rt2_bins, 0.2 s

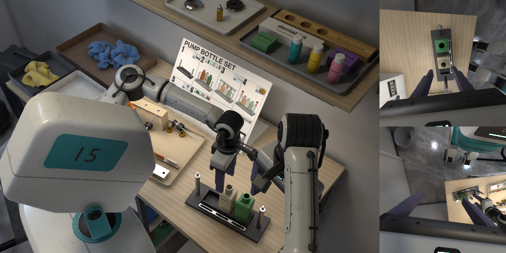R 395 -195 470, 0 0 -100, 0 100 0, 128. L 486 88 171, 0 0 -100, -89 -45 0, 62. Base. Camera 16 -464 1226, 35 57 -74, 84 -54 -1

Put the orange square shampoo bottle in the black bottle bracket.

0 128 128 128 128 128 128 0 119 169 140 129 129 154 132 128 128 128
